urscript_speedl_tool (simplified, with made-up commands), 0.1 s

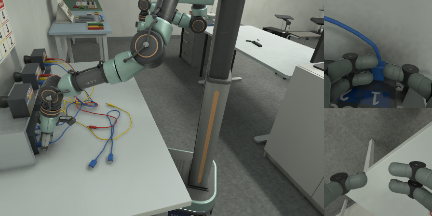R -106 412 1364, -8 100 1, -33 -2 -94, 24, tips 0 -21 129, 12 20 130, -12 20 131. L -393 557 616, -32 95 2, 26 11 -96, 8, tips 0 15 131, 12 -8 131, -12 -13 132. Base. Camera 580, 2 53 85, 100 -5 0

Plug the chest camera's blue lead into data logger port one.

right: speedl(in_tool([0.000, 0.000, 0.000, 0.00, 0.00, 0.00]), a=5)
right: rq_move(206)
right: set_thumb([0.000, 0.000, 0.000])
right: set_index([0.000, 0.000, 0.000])
right: set_middle([0.000, 0.000, 0.000])
left: speedl(in_tool([0.000, 0.000, 0.000, 0.00, 0.00, 0.00]), a=5)
left: rq_move(255)
left: set_thumb([0.000, 0.000, 0.000])
left: set_index([0.000, 0.000, 0.000])
left: set_middle([0.000, 0.000, 0.000])
set_base([0.000, 0.000, 0.00])
